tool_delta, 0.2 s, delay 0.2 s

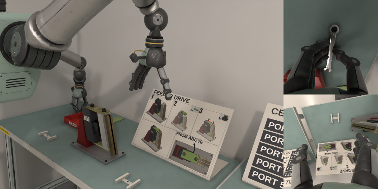R 45 232 856, 0 100 0, -71 0 70, 126, tips 0 -75 145, 23 74 147, 0 74 147, -23 74 147. L -366 580 1574, 0 100 0, 76 0 65, 7, tips 0 13 145, 23 -11 147, 0 -12 147, -23 -12 147. Base. Camera 598, 2 28 96, 100 -6 0

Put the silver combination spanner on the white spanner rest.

R499501500500500500500 L499499495500500501518t500511500i500491500m500492500r500490500 B500500500
